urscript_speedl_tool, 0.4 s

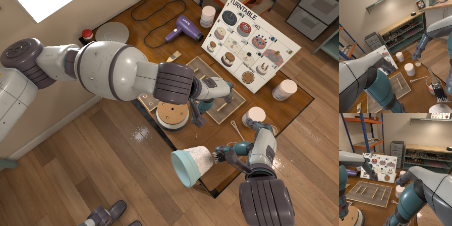R 206 586 131, -26 88 40, 81 -3 59, 119, tips 22 -13 152, 33 124 155, 9 130 154. L 134 587 230, 10 99 -10, -83 3 -56, 119, tips 21 13 152, 33 -124 155, 9 -129 154. Base. Camera 1695, -1 94 34, 100 1 0

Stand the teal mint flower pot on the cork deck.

speedl(in_tool([-0.048, -0.050, 0.025, -0.13, -0.27, -0.29]), a=5) # right
rq_move(11) # right
set_thumb([0.000, 0.011, 0.004]) # right
set_index([0.000, -0.002, 0.002]) # right
set_middle([0.000, -0.006, 0.000]) # right
speedl(in_tool([-0.007, 0.059, 0.044, 0.22, -0.21, 0.32]), a=5) # left
rq_move(15) # left
set_thumb([0.000, -0.010, 0.003]) # left
set_index([-0.001, 0.002, 0.000]) # left
set_middle([0.000, 0.004, 0.000]) # left
set_base([0.000, 0.000, 0.000])
